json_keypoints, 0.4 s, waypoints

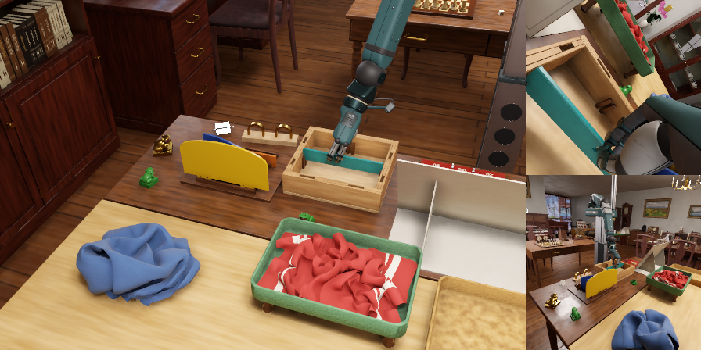R 326 600 69, 28 -2 -96, 5 100 0, 1, tips 16 38 124, 22 53 125, 4 55 124. Base. Camera 3 1778 972, 33 -71 -62, -92 -39 -5
{"arm": {"points": [291.4, 601.6, 183.9, 325.0, 589.4, 68.9, 326.1, 610.0, 68.9], "thumb": [15.6, 38.1, 124.0], "index": [22.3, 52.6, 125.2], "middle": [3.8, 54.9, 124.4]}, "base": [0.0, 0.0, 0.000]}

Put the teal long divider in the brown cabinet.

{"arm": {"points": [290.6, 601.8, 173.6, 324.1, 590.0, 58.5, 325.2, 610.0, 58.5], "thumb": [19.8, 58.2, 116.0], "index": [20.0, 39.5, 119.5], "middle": [4.3, 48.5, 121.2]}, "base": [0.1, 0.0, 0.000]}
